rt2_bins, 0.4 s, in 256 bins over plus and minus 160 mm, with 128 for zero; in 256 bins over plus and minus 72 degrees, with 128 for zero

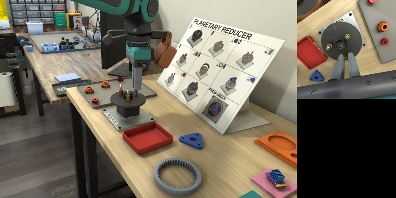R 518 263 105, 0 0 -100, 14 99 0, 11. Camera 255 -378 394, 39 81 -43, 91 -41 5

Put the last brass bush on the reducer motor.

0 128 128 119 128 128 128 255
